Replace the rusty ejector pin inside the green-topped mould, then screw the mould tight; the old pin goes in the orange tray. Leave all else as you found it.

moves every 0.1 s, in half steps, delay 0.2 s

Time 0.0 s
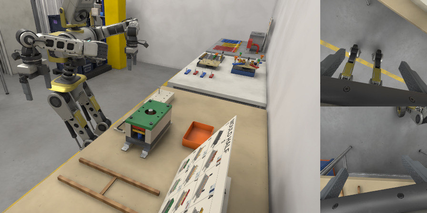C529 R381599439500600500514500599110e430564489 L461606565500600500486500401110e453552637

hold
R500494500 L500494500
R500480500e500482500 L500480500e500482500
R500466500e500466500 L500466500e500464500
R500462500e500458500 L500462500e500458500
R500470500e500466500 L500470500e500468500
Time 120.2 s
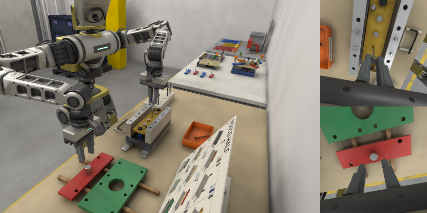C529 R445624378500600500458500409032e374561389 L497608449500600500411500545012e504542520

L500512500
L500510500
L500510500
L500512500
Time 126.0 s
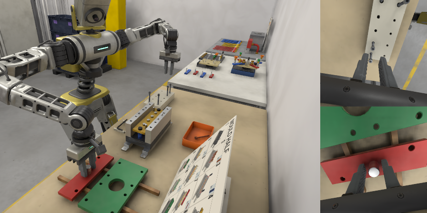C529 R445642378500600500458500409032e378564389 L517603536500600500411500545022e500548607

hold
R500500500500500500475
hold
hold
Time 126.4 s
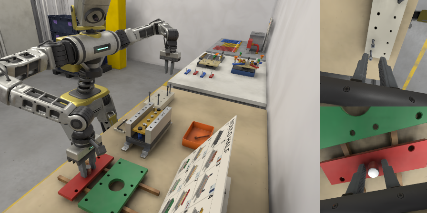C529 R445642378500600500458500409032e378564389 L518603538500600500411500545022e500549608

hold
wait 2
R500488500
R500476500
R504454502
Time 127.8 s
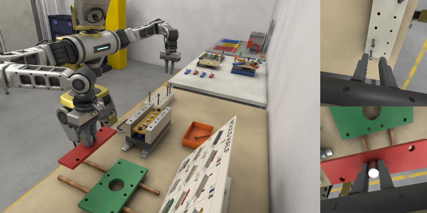C529 R449611383500600500458500409019e376558389 L518603538500600500411500545022e500548607

R563494581
R564502583
R564502583502498499500
R564502583e578480508
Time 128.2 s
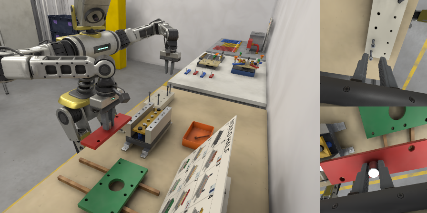C529 R462608400500600500458499409019e389554388 L518603538500600500411500545022e500548607

R561502582e581480513
R563500581e584486518
R563500581e586488525
R564500583e588488533
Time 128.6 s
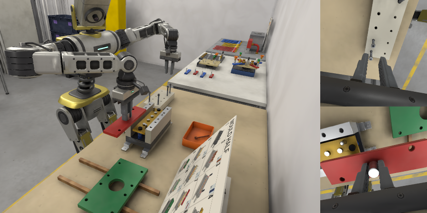C529 R475609418500600500458500409019e406550390 L518603538500600500411500545022e500548607

R561502582e584490537
R557502576
R551500565
R537498548
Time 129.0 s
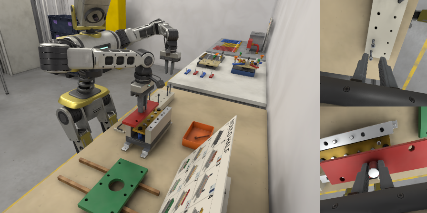C529 R488610436500600500458500409019e425548397 L518604538500600500411500545022e500548607

R522498531
R510498513
hold
R500496500
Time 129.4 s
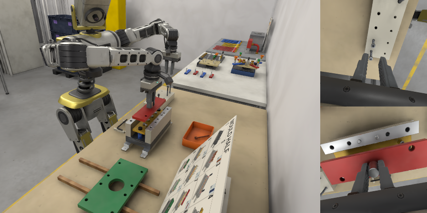C529 R495610445500600500459500409019e436548404 L518603538500600500411500545022e500548607

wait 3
R500500500
R499504498
R499508498497500499500
R500510500
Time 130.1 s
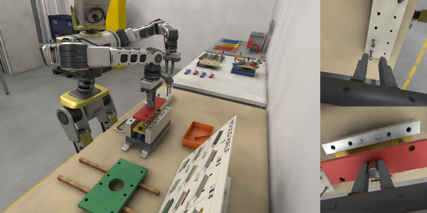C529 R495610445500600500459500409019e436548404 L518603538500600500411500545022e500548607

R498508501
R498508501
R500508500
R500510500
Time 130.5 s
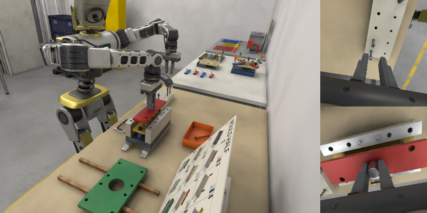C529 R495612445500600499459499409019e437549404 L518603538500600500411500545022e500548607

R500510500
R500508500
R500508500
R500508500
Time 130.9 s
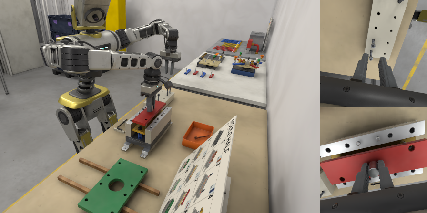C529 R495615445500600499459499409019e437550404 L518603538500600500411500545022e500548607

R498508501
R498508501
R500508500
R500510500
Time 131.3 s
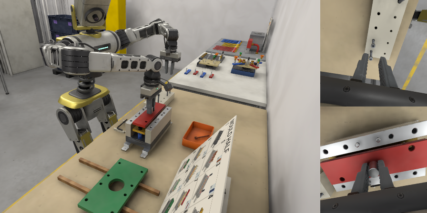C529 R495617445500600499459499409019e437551404 L518603538500600500411500545022e500548607

R500510500
R500508500
R500506500
hold
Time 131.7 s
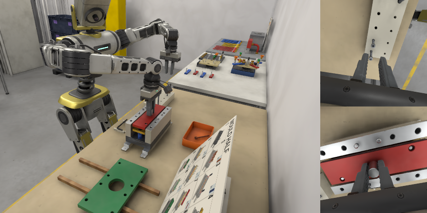C529 R495620445500600499459499409019e437552404 L518603538500600500411500545022e500548607

hold
R499502498500500500514
hold
hold
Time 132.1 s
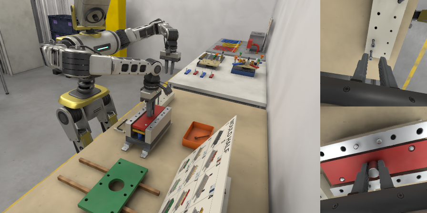C529 R495621445501600500459500409019e437553404 L518603538500600500411500545022e500548607

hold
R498498501
R498488501
R500474500
R499454494
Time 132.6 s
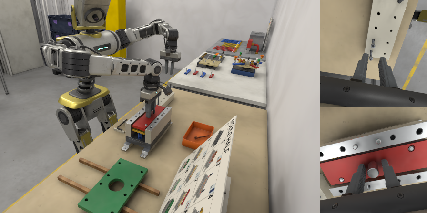C529 R495621445500600500459500409033e437553404 L518603538500600500411500545022e500548607

R495444484
R485460453
R477482423e451492471
R470496404e442498467
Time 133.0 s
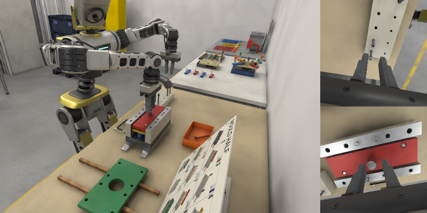C529 R495612443501600500458500409033e435549403 L518603538500600500411500545022e500548607

R468500401
R467502399
R467502399
R466502397
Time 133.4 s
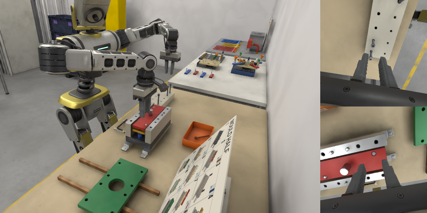C529 R489610425501600500459500409033e423549396 L518603538500600500411500545022e500548607

R466502397
R467504399
R468504401
R468508401
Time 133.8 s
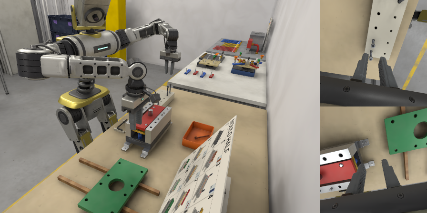C529 R482610402501600500459500409033e411552391 L518603538500600500411500545022e500548607

R469516402498500501497e476508495
R472538410498500501507e486512496
R476558422500500500497e494520497
R481572439
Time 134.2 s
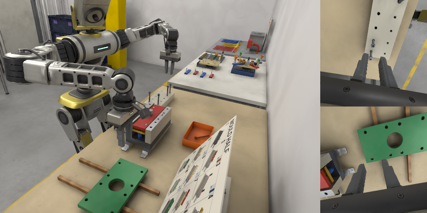C529 R476612381500600500459500409030e404554389 L518603538500600500411500545022e500548607

R487574457
R492558474
R495536487
R499516494
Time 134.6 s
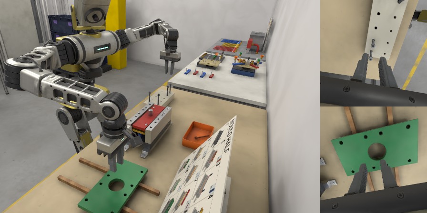C529 R472627367500600501459500409027e404560388 L518603538500600500411500545022e500548607

R499504498500500500503
hold
R501498502500500500496
hold
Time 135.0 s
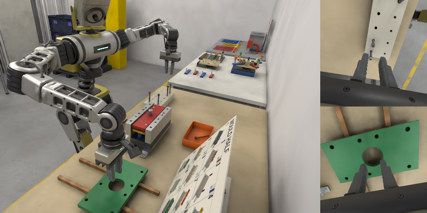C529 R471632365500600500459500409030e404562388 L518603538500600500411500545022e500548607

hold
R500512500
R503526501
R503538501
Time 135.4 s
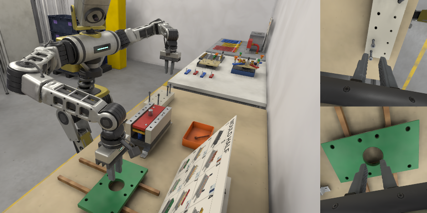C529 R471631365500600500459500409026e404562388 L518603538500600500411500545022e500548607

R503542501
R500540500498502501500
R500536500
R500528500
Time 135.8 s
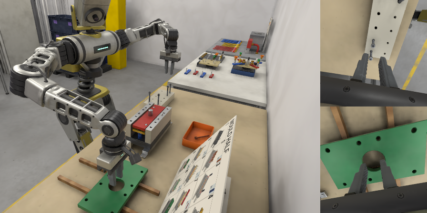C529 R472638366500600500459500409026e406564389 L518603538500600500411500545022e500548607

R500522500
R500514500
R500506500500500500518
R500502500
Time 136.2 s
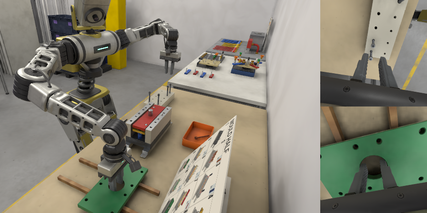C529 R472645366499600500458499409026e407567389 L518603538500600500411500545022e500548607

R500504500
hold
hold
hold
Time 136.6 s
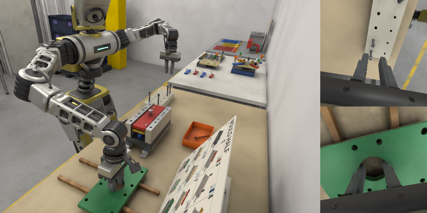C529 R471646366499600500458499409035e408568389 L518603538500600500411500545022e500548607

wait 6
R500492500
R501478502
R502454503
R504430507
R505412509
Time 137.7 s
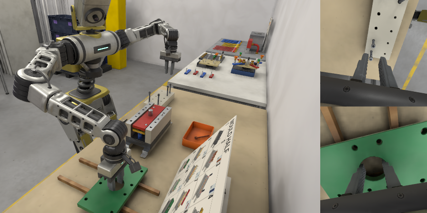C529 R471644366499600500458499409035e407567389 L518604537500600500411500545022e500549607

R504400511
R507392517e489452502
R509394527
R517414550
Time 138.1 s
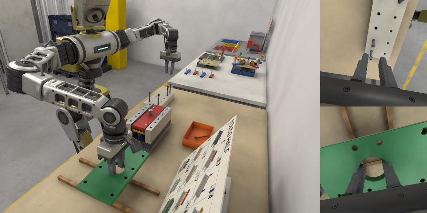C529 R472626368499600500458499409035e404561388 L518603537500600500411500545022e500548607

R524438574
R529466591
R531486598
R530498600
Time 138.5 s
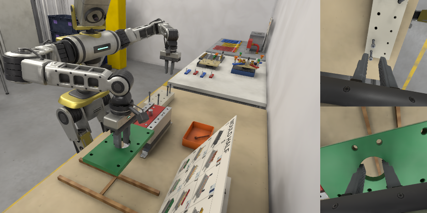C529 R476611380500600499458499409035e404553389 L518603538500600500411500545022e500548607

R533498601
R533498601
R531498602e546488515
R530498600e548484519
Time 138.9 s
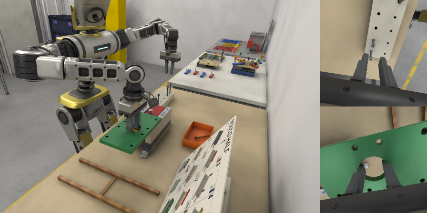C529 R482611401499600499458499409035e410552391 L518603538500600500411500545022e500548607

R532498599e552484523
R532498599
R531498598
R528498592
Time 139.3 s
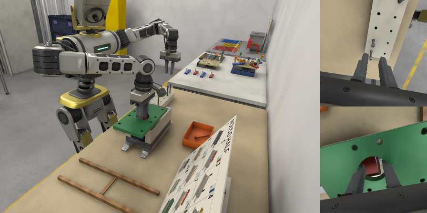C529 R489612423499600499458499409035e421550395 L518603538500600500411500545022e500548607

R524498583
R518496559
R511494535
R505494516
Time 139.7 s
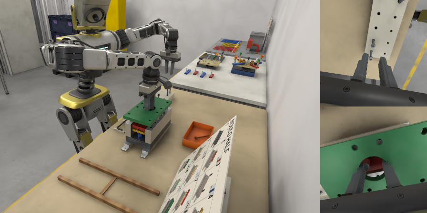C529 R494613442499600499458499409035e434549402 L518603538500600500411500545022e500548607

hold
hold
hold
hold
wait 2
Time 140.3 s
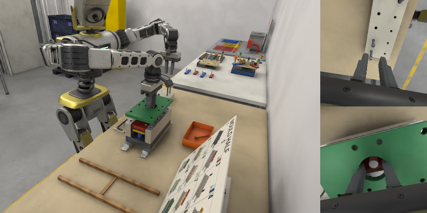C529 R495613445499600500458499409035e437549404 L518603538500600500411500545022e500548607

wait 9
R500496500499500498500
R500498500
R498502501
R498506501
R500506500
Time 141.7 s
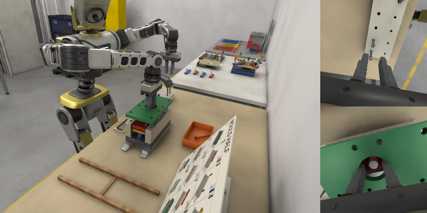C529 R495613445500600499458499409035e437549404 L518603538500600500411500545022e500548607

R500506500
R500506500
R498506501
R498504501
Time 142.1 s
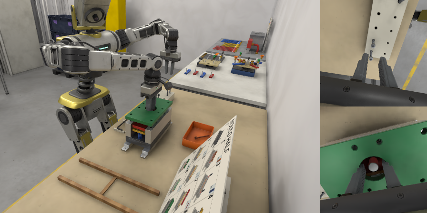C529 R495616445500600499458499409035e437550404 L518603538500600500411500545022e500548607

R498504501
R500504500
R500506500
R501506502
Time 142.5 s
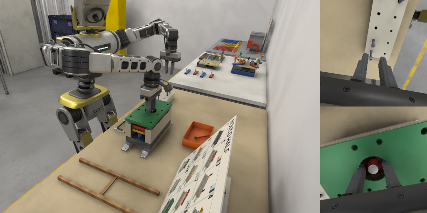C529 R495618445500600499458499409035e437551404 L518603538500600500411500545022e500548607

R500508500
R500504500
hold
hold
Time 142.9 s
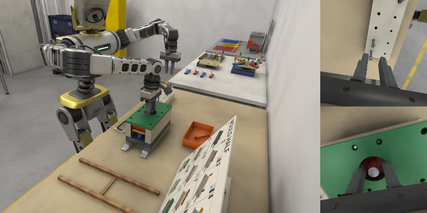C529 R495620445500600499458499409035e438553404 L518603538500600500411500545022e500548607

hold
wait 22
R500498500499500498490
hold
hold
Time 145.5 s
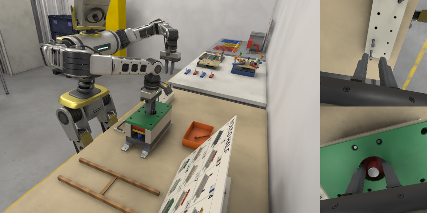C529 R495621445500600499458499409034e438553404 L518603538500600500411500545022e500548607

hold
R500498500
R500486500
R500472500500500500504 L500502500
R499452503 L500504500
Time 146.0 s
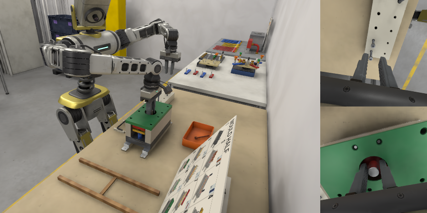C529 R495620445500600499458499409025e438552404 L518603538500600500411500545022e500548607

R500442512501504502500 L500506500
R499456542500520500497 L500508500
R496478574500538500500e531474533 L500512500
R495494595500550500500e538474543 L501514502
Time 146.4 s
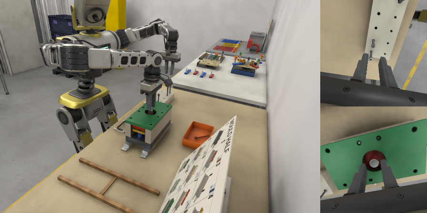C529 R495611446500600499457499410029e437548405 L518604538500600500411500545022e500549607

R497500603502556499500 L501516502
R496502606502556499500 L500516500
R496500606502556499500 L499518498498500501504
R495500607500556500503 L500518500
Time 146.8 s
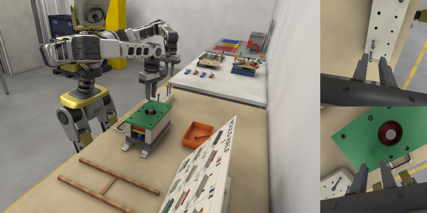C529 R494608465500600499429500429026e445543413 L518607538500600500411500545022e500549607

R496502609501558502500 L500516500500500500497
R497504608502558499496 L500512500
R497508603502556499500 L500510500
R496514594502552499500 L500510500
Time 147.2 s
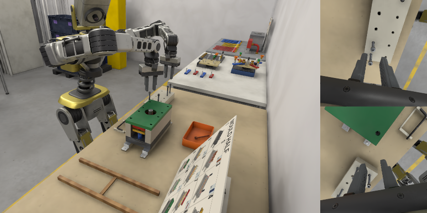C529 R493609488500600499407500464029e454540429 L518611538500600500411500545023e500551607

R497518583500546500500 L500508500
R496518558500534500500 L500504500
R498512533502520499500 L500502500
R501506513502508499500
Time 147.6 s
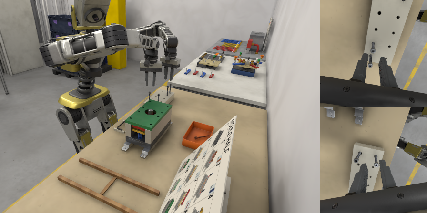C529 R492611508500600499400500502025e461540446 L518613538500600500411500545023e501551607

hold
R500500500500500500500
hold
R500502500 L500502500
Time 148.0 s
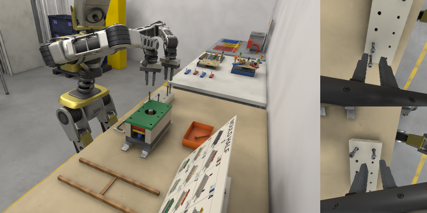C529 R492613513500600499401500511025e462540450 L518613538500600500411500545023e501551607

R500514500 L500514500
R500528500 L500528500
R500542500501500502500 L502540499e504500495
R498546501 L503544501e505500493
R500538500 L503536501e504504495
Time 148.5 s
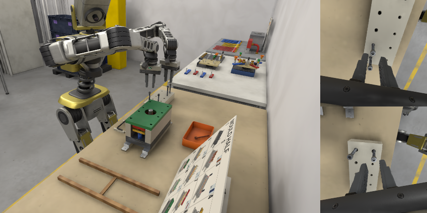C529 R492617513500600499401500511025e462542450 L518617538500600500411500545023e501552607

R500526500 L500526500e503506498
R500514500 L500514500e504508495
R500506500 L500508500
L500502500500498500500
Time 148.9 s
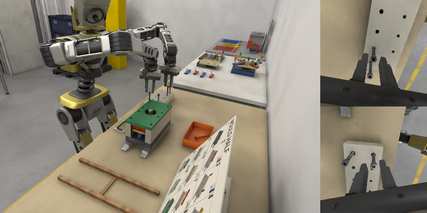C529 R492624513499600500401499511025e463546451 L518624538500600500411500545023e502553606

L500500500
R500500500
R500500500500500500475 L500500500500500500477
hold
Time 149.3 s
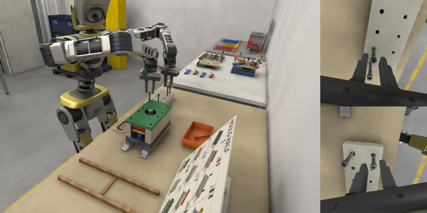C529 R492625513500600500401500511025e464546451 L518625538500600500410500544023e502553606

hold
hold
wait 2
R500486500 L500494500
R500472500 L500484500
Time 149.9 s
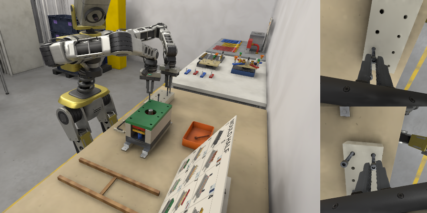C529 R492625513499600500401499511011e464546451 L518625538500600500410500544011e502553606

R500456500500498500500 L500472500
R500446500500490500500 L500464500
R500436496500462500500 L500458500
R500428493500432500500 L499454498
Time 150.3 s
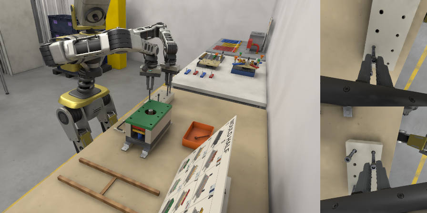C529 R492618513500600500400500510011e463544450 L518621538500600500410500544011e502553606

R501420490500414500500 L498446497
R500418488500408500500 L499436494
R502422483500406500500 L499430494e497474495
R500430477500404500500 L498426492500498500500e496468493
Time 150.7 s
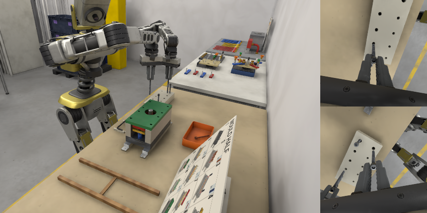C529 R492602511500600500409500460011e461539447 L518610537500600500410500544011e501551607

R502444464500404500500 L495424487
R503458450500404500500 L493428479
R504476435500404500500 L487442461500498500500
R505490424500402500500 L483456445
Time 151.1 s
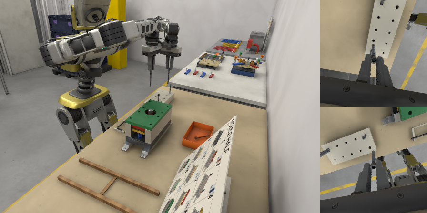C529 R492588505500600500457500410011e458536442 L517594535500600500410500543011e500545605

R505498416500402500500 L478474434
R504500415500404500500 L477490428500498500500
R504500415500404500500 L476498426
R505500412498404501500 L476500426e515468429
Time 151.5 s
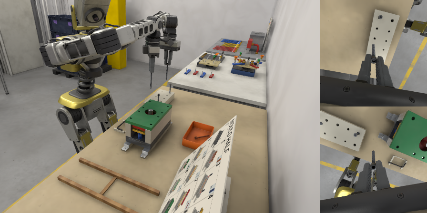C529 R493586488500600501527501404011e455540430 L514586523500600500409500542011e504537596

R506502414498404501500 L476502426
R506502414500404500500e464504454 L476502426500498500500
R504502415500402500500e461498456 L474502427
R503498413499402498500e463506459 L474500427
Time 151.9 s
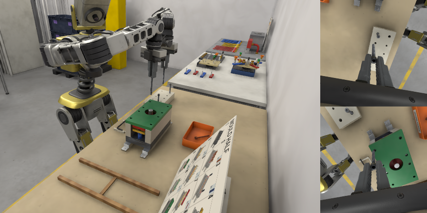C529 R495586470499600500583501445011e449546418 L509586507500600501409500541011e508530581

R505500412500404500500e463504464 L474500427498498501500
R506500414500404500500e463498468 L476500426
R506500414500404500500e468502472 L477500428
R505502416499404498500 L476502431
